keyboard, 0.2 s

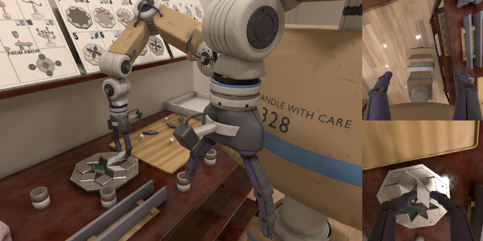R -200 441 724, -1 100 -1, 66 0 -75, 24, tips 0 -19 146, 0 22 146. L 66 244 279, 0 100 0, -64 0 77, 126, tips 0 75 146, 0 -74 147. Base. Camera 1276, 0 40 92, 100 -1 0

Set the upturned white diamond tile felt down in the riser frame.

R> d32 r1 w26 e5 x15
